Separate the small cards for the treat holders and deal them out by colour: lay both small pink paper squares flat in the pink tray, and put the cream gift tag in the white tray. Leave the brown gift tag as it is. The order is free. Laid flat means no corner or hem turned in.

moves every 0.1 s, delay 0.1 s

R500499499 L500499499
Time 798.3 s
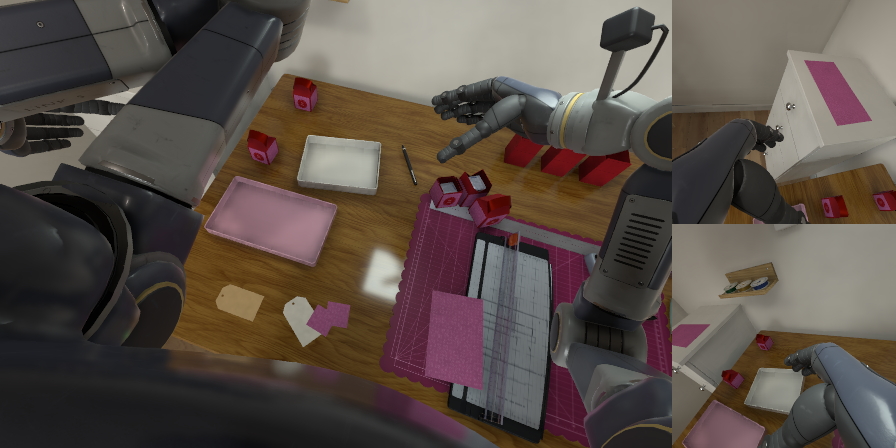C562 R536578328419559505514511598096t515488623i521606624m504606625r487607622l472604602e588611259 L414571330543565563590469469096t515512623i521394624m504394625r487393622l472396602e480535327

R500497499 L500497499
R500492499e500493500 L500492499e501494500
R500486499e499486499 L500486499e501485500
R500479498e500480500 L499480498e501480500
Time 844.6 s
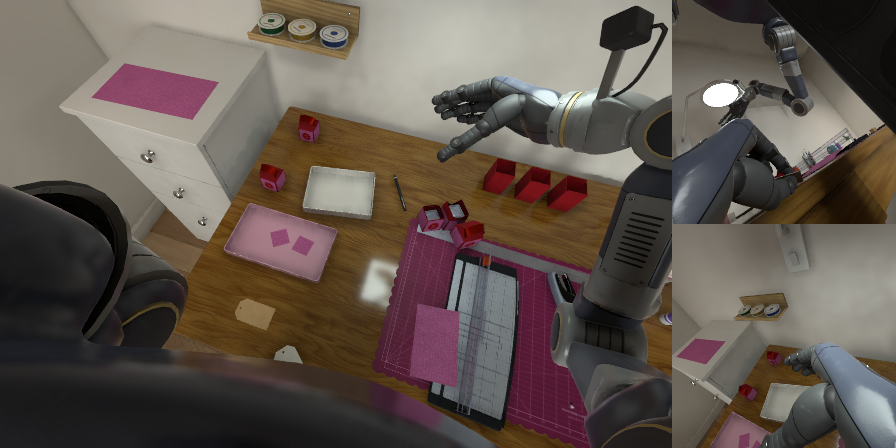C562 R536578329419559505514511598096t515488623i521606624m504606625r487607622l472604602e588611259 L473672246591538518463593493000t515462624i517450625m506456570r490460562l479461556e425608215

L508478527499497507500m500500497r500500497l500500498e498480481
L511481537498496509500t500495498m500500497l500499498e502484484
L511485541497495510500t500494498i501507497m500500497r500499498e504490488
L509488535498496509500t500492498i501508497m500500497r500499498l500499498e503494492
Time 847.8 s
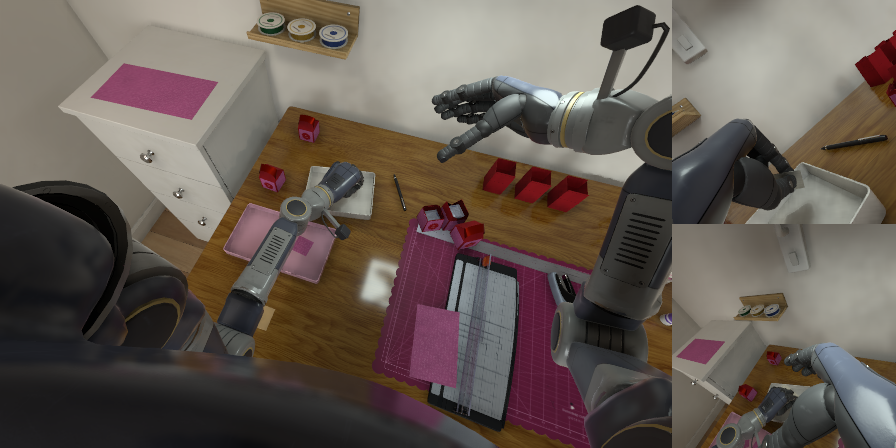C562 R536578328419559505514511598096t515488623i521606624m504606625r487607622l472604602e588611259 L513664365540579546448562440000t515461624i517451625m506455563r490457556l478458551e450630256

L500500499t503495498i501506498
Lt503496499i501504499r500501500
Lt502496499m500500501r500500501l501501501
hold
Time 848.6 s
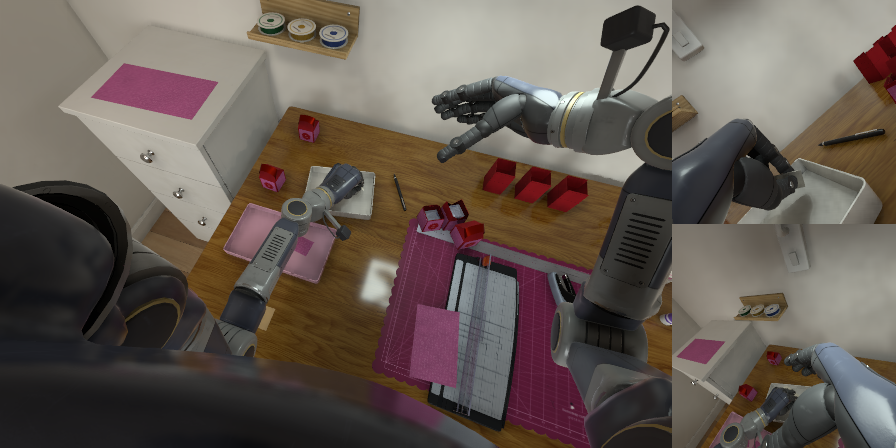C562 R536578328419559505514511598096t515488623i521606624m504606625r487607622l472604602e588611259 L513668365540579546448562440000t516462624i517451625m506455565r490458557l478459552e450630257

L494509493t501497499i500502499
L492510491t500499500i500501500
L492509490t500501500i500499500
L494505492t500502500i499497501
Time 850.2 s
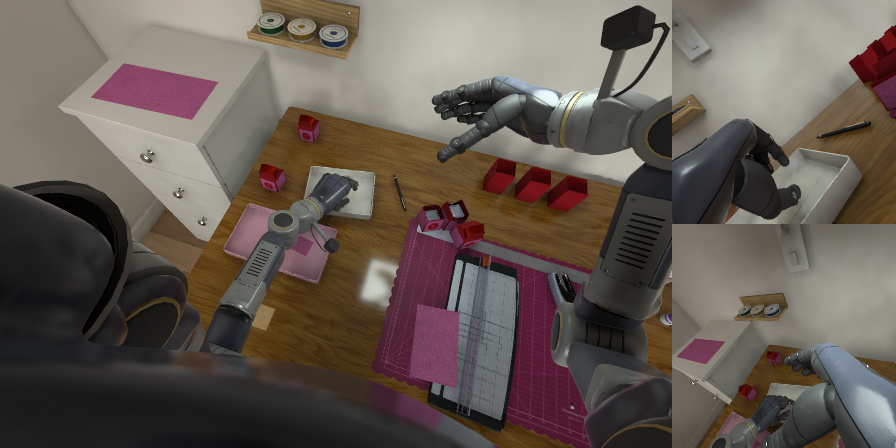C562 R536578328419559505514511598096t515488623i521606624m504606625r487607622l472604602e588611259 L506663356540579547448562440021t515479625i515427626m506457574r490459565l478461559e445628247

L482468478501500499500i500482500r500501501
L479466475t500511500l501500500
L477465474501500499500r500501501
L477465474501500499500
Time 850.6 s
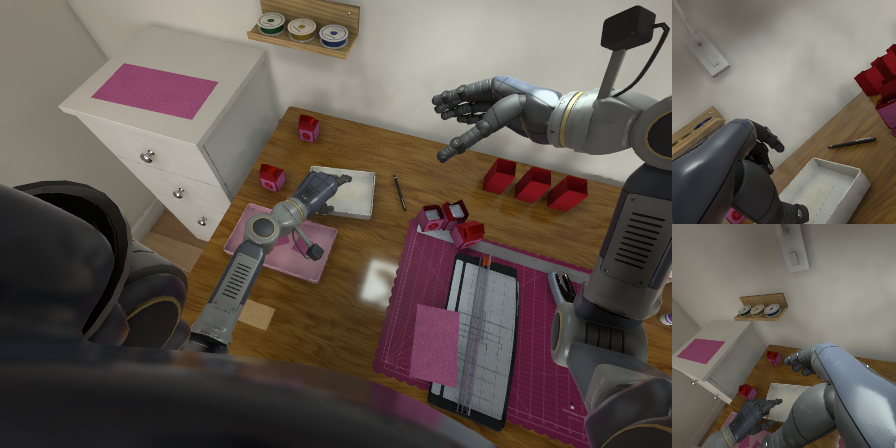C562 R536578328419559505514511598096t515488623i521606624m504606625r487607622l472604602e588611259 L496649346541578548449563441049t515497625i515410626m506457574r490460566l479461559e439624234

L478466474
L481470477501500499500
L486476482
L491486489
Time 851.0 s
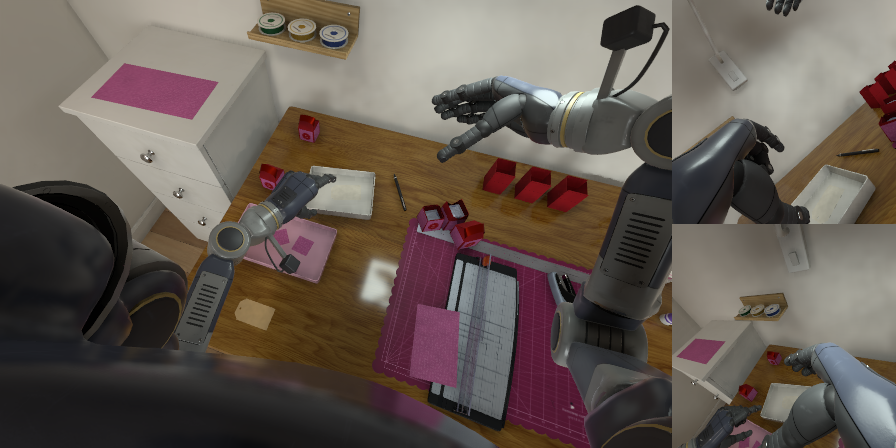C562 R536578329419559505514511598096t515488623i521606624m504606625r487607622l472604602e588611259 L488635336541577549450564442049t515497625i515410626m506457574r490460566l479461559e435618223

hold
hold
hold
hold
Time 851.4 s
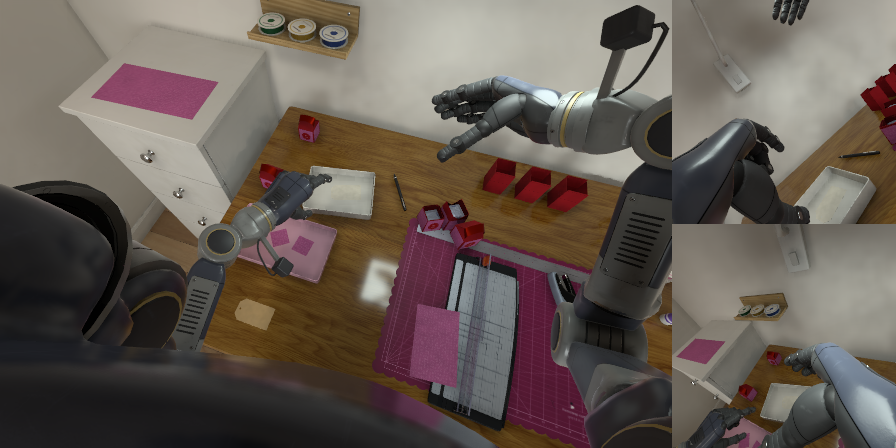C562 R536578329419559505514511598096t515488623i521606624m504606625r487607622l472604602e588611259 L487634335542577549450564442049t515497625i515410626m506457574r490460566l479461559e434617222

hold
hold
hold
hold
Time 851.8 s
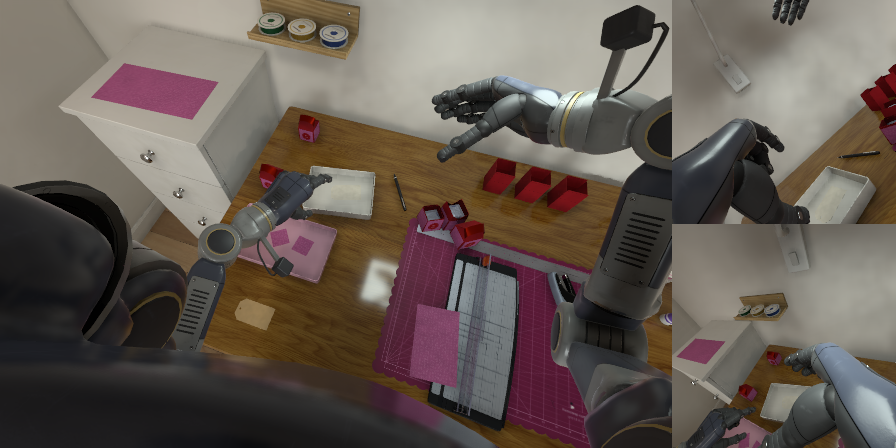C562 R536578329419559505514511598096t515488623i521606624m504606625r487607622l472604602e588611259 L488634335542577549450564442049t515497625i515410626m506457574r490460566l479461559e435617222

hold
hold
hold
hold
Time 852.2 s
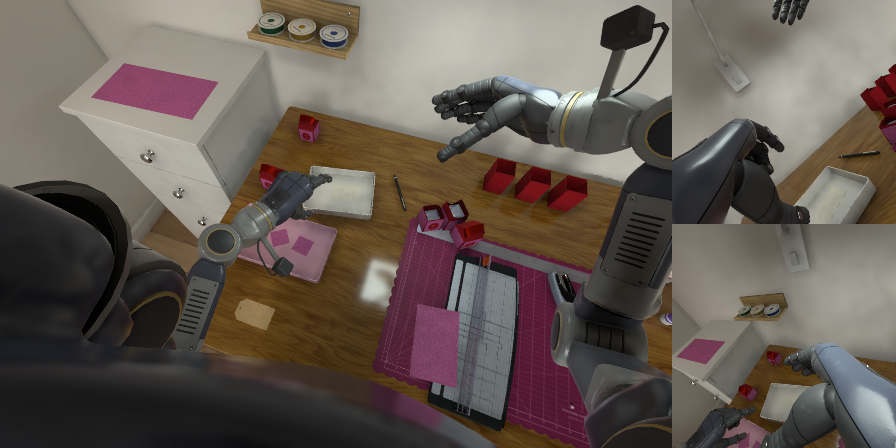C562 R536578329419559505514511598096t515488623i521606624m504606625r487607622l472604602e588611259 L488634335542577549450564442049t515497625i515410626m506457574r490460566l479461559e435617222

done
